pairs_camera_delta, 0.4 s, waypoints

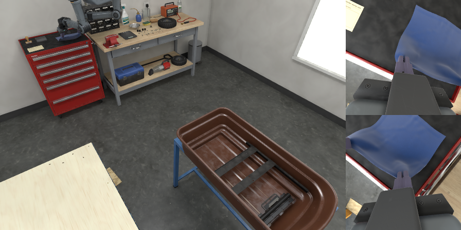R -1061 -947 2497, -52 58 62, 14 -66 74, 3. L -1201 -861 2402, -42 42 81, 61 -53 59, 3. Base. Camera 2049, 0 -74 -68

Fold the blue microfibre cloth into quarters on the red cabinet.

R: position x=-7 y=-56 z=-81 rotation rx=+0.4 ry=+5.4 rz=+5.0 grip=-3 | L: position x=-20 y=-68 z=-66 rotation rx=+0.1 ry=+2.1 rz=+1.9 grip=+2 | base forward=+0 left=+0 turn_left=+0.0
